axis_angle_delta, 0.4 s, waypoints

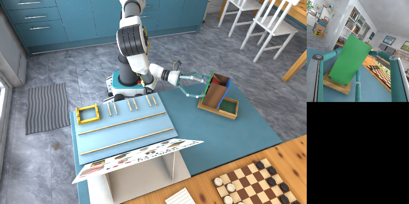R 417 -557 891, 90 -42 5, -43 -91 1, 91, tips 0 -65 203, 39 24 200, -40 24 199. Base. Camera 47 -1192 1572, 10 61 -78, 99 -7 7

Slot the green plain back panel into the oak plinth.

position: 0.5 -0.3 -0.9; rotation: 0.46 0.89 0.00 2.2; gripper: 7.7; thumb: 0.0 3.3 -0.1; index: -1.0 -2.2 -0.3; middle: 0.8 -2.0 -0.3
base: 0.0 0.0 0.0
